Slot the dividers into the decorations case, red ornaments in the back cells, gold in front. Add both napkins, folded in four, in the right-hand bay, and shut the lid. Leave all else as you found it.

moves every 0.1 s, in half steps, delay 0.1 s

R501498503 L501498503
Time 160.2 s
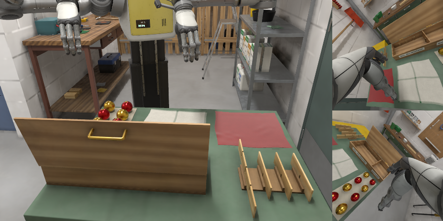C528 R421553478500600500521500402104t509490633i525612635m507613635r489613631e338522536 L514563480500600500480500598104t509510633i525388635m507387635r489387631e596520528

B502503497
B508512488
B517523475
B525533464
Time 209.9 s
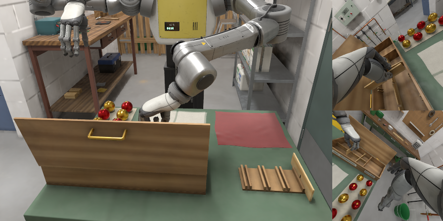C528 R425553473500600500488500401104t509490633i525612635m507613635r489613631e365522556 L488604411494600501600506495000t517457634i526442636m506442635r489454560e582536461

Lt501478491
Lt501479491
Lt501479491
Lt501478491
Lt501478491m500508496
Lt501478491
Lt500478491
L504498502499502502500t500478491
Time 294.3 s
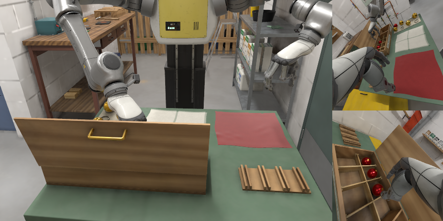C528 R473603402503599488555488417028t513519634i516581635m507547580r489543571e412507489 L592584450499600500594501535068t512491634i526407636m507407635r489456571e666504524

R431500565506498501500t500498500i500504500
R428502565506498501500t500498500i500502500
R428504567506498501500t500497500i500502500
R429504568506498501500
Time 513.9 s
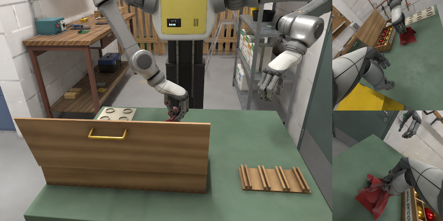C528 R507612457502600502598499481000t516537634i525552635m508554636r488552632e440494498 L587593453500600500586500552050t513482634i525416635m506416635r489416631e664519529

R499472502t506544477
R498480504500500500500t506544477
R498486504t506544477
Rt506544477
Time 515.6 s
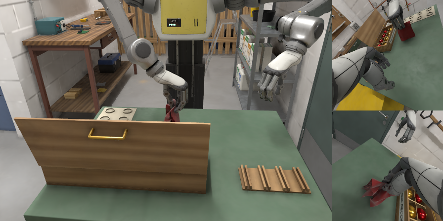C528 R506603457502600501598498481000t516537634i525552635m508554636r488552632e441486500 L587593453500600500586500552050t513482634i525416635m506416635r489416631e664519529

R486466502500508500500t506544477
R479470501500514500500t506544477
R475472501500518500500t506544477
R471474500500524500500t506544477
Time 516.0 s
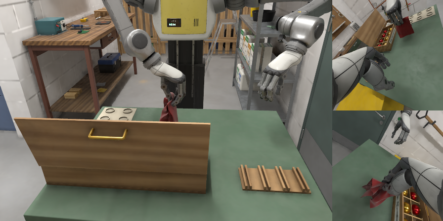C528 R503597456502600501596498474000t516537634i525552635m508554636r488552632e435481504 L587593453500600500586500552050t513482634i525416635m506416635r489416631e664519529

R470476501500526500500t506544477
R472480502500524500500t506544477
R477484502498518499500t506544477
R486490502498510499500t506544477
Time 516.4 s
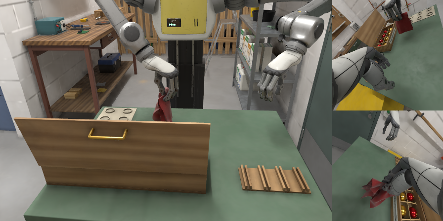C528 R497592456502600501591498458000t516537634i525552635m508554636r488552632e421485508 L587593453500600500586500552050t513482634i525416635m506416635r489416631e664519529

R493496501500504500500t506544477
Rt506544477
Rt506544477
Rt506544477
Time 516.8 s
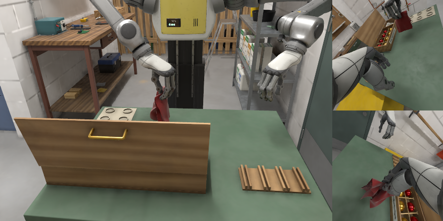C528 R496592456503600500589498455000t516537634i525552635m508554636r488552632e420485509 L587593453500600500586500552050t513482634i525416635m506416635r489416631e664519529

Rt506544477
Rt506544477
Rt506544477
R500498504t506544477
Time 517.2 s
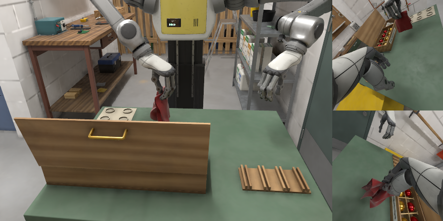C528 R496592456503600500589498455000t516537634i525552635m508554636r488552632e420485509 L587593453500600500586500552050t513482634i525416635m506416635r489416631e664519529

Rt506544477
Rt506544477
Rt506544477
Rt506544477
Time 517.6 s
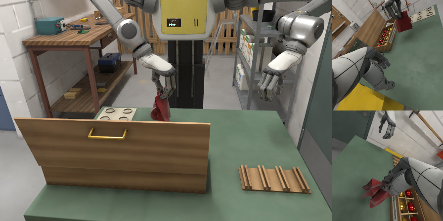C528 R496592456503600500589498455000t516537634i525552635m508554636r488552632e420485509 L587593453500600500586500552050t513482634i525416635m506416635r489416631e664519529

Rt506544477
Rt506544477
R496500503500502500500t506544477
R481498502500512500500t506544477
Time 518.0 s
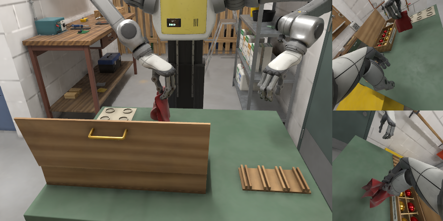C528 R496592456503600500589498455000t516537634i525552635m508554636r488552632e419485509 L587593453500600500586500552050t513482634i525416635m506416635r489416631e664519529

R462498504500524500500t506544477
R448496502499532502500t506544477
R445496503499532502500t506544477
R448494502500532500500t506544477
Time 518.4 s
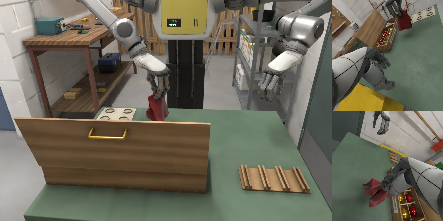C528 R488591455502600500580499440000t516537634i525552635m508554636r488552632e405495515 L587593453500600500586500552050t513482634i525416635m506416635r489416631e664519529

R453496502500532500500t506544477
R451496501499532502500t506544477
R451496501499532502500t506544477
R449496500499532502500t506544477
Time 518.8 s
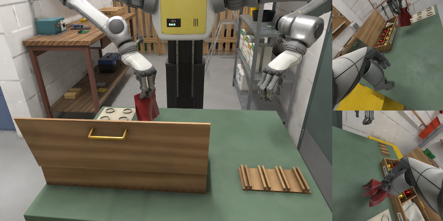C528 R478590455501600500564499423000t516538634i526552635m508554636r488552632e395501522 L587593453500600500586500552050t513482634i525416635m506416635r489416631e664519529

R451498501500532500500t506544477
R451498501500532500500t506544477
R452498499499532502500t506544477
R454498498499532502500t506544477m497484491
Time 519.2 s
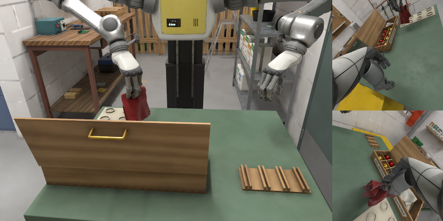C528 R468590455501600500544499410000t516538634i526552635m508554636r488552632e390505527 L587593453500600500586500552050t513482634i525416635m506416635r489416631e664519529

R453500497502532501500t506544477
R453500495500532500500t506544477
R453498495500532500500t506544477
R453498497500532500500t506544477
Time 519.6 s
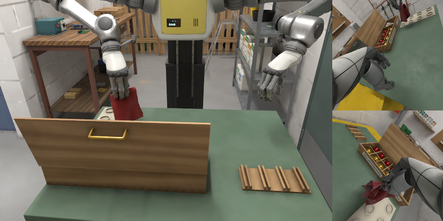C528 R458590454501600500522500402000t516538634i526552635m506554637r488552632e386507531 L587593453500600500586500552050t513482634i525416635m506416635r489416631e664519529

R453498497499532502500t506544477
R453500495499532502500t506544477e498498504
R453500495500530500500t506544477
R453500495500532500500t506544477
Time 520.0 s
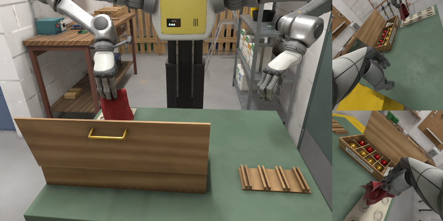C528 R448590452500600500499500400000t516538634i526552635m506554637r488551632e385507533 L587593453500600500586500552050t513482634i525416635m506416635r489416631e664519529

R453500495500532500500t506544477
R454500494499530502500t506544477
R456498490499528502500t506544477
R464500483500522500500t506544477
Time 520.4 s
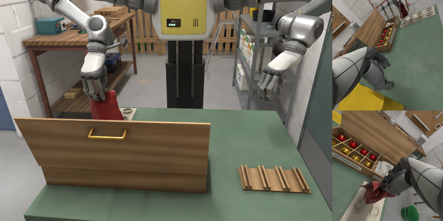C528 R440591451501600500479500402000t516538634i526552635m506554637r488551632e384507535 L587593453500600500586500552050t513482634i525416635m506416635r489416631e664519529

R472502471502516501500t506544477
R480504459t506544477
R487504454499502502500t506544477e521504470
R490504460t506544477e520506472
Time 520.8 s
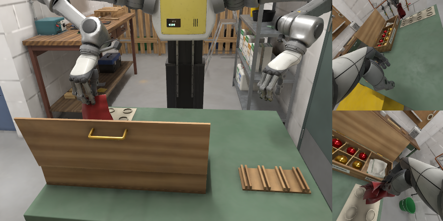C528 R433592444500600501467501405000t516538634i526552635m506554637r488551632e386508531 L587593453500600500586500552050t513482634i525416635m506416635r489416631e664519529

R495502469t506544477e515508478
R496502476t506544477e513508482
R496504476t506544477e517504479
R496504476t506544477e517506479
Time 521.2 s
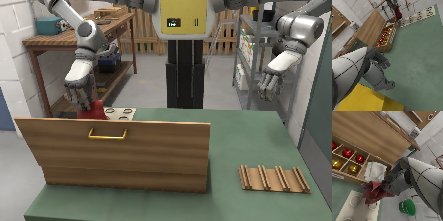C528 R432592437500600500467500405000t516538634i526552635m506555637r488551632e388509528 L587593453500600500586500552050t513482634i525416635m506416635r489416631e664519529

R495502473t506544477
R496504476t506544477
R496506476t506544477
R496506476t506544477
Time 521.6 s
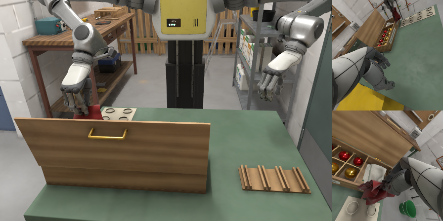C528 R431594431500600500468500405000t516538634i526552635m506555637r488551632e391510525 L587593453500600500586500552050t513482634i525416635m506416635r489416631e664519529

R496506476t506544477
R496506476t506544477
R496506476t506544477
R496506476t506544477
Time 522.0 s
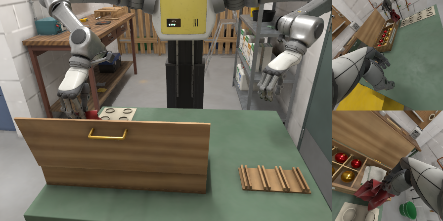C528 R431596425500600500468500405000t516538634i526552635m506555637r488551632e394512521 L587593453500600500586500552050t513482634i525416635m506416635r489416631e664519529

R495506478t506544477
R498504486t506544477
Rt506544477
Rt506544477
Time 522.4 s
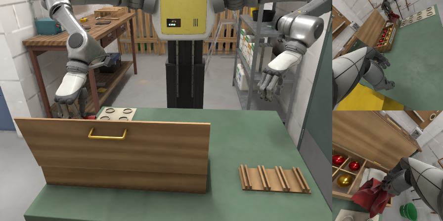C528 R430597421500600500468500405000t516538634i526552635m506555637r488551632e396514519 L587593453500600500586500552050t513482634i525416635m506416635r489416631e664519529

Rt506544477
Rt506544477
Rt506544477
Rt506544477
Rt506544477
Rt506544477
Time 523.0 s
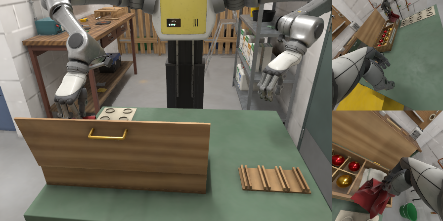C528 R430597421500600500468500405000t516538634i526552635m506555637r488551632e396514519 L587593453500600500586500552050t513482634i525416635m506416635r489416631e664519529

Rt506544477
R498500499t506544477
R499502493t506544477
R499506488t506544477
R500508487t506544477
R501508485t506544477
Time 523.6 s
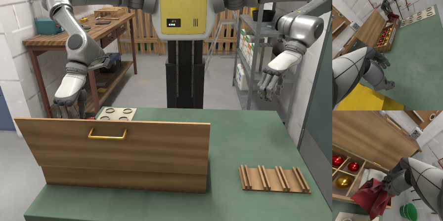C528 R430598419500600500467500405000t516538634i526552635m506555637r488551632e398515517 L587593453500600500586500552050t513482634i525416635m506416635r489416631e664519529

R501508485t506544477
R498510486t506544477
R498510486t506544477e519510483
R498510486t506544477e519506485
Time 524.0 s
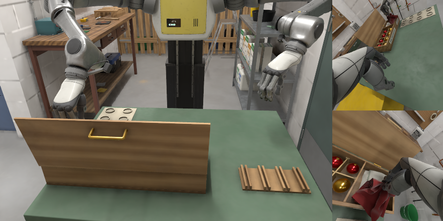C528 R430601415500600500468500405000t516538634i526552635m506555637r488551632e400517514 L587593453500600500586500552050t513482634i525416635m506416635r489416631e664519529

R498510486t506544477
R498510490t506544477
R496504494t506544477
R498500499t506544477
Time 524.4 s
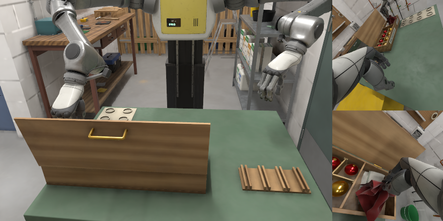C528 R430603412500600500468500405000t516538634i526552635m506555637r488551632e403519513 L587593453500600500586500552050t513482634i525416635m506416635r489416631e664519529

Rt506544477
Rt506544477
Rt506544477
Rt506544477
Rt506544477
Rt506544477
Rt506544477
R500496504500498500500t506544477
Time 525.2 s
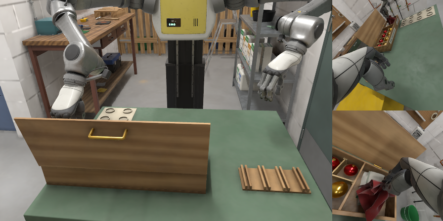C528 R429603412500600500468500405000t516538634i526552635m506555637r488551632e403519513 L587593453500600500586500552050t513482634i525416635m506416635r489416631e664519529

R499492506t506544477
R498486508500496500500t506544477
R499480511501494498500t506544477
R500480513501494498500t506544477
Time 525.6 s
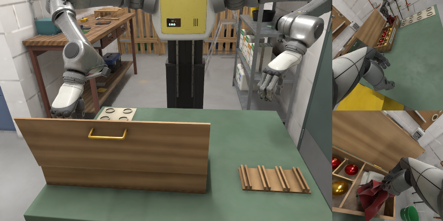C528 R430601413500600500470500404000t516538634i526552635m506555637r488551632e401517514 L587593453500600500586500552050t513482634i525416635m506416635r489416631e664519529

R501484516500494500500t506544477
R502490519500496500500t506544477
R501494521t506544477
R500496522t506544477
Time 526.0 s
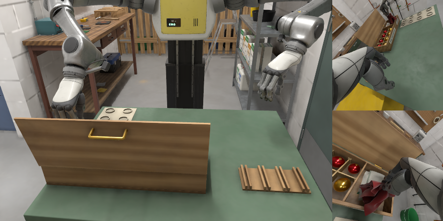C528 R430599415500600500473500404000t516538634i526552635m506555637r488551632e399515516 L587593453500600500586500552050t513482634i525416635m506416635r489416631e664519529

R501498525t506544477
R501498525t506544477
R501500525t506544477
R502500523t506544477
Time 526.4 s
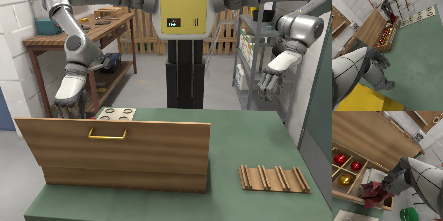C528 R431598420500600500473500404000t516538634i526552635m506555637r488551632e396515519 L587593453500600500586500552050t513482634i525416635m506416635r489416631e664519529

R500500518t506544477
R499498511t506544477
Rt506544477
Rt506544477
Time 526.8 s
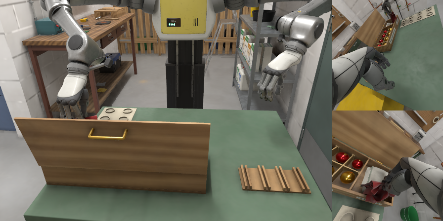C528 R431599423500600500473500404000t516538634i526552635m506555637r488551632e395515520 L587593453500600500586500552050t513482634i525416635m506416635r489416631e664519529

Rt506544477
Rt506544477
Rt506544477
Rt506544477
Rt506544477
Rt506544477
Rt506544477
Rt506544477
Rt506544477
Rt506544477
Rt506544477
Rt506544477
Rt506544477
Rt506544477
Rt506544477
Rt506544477
Rt506544477
R499488502t506544477
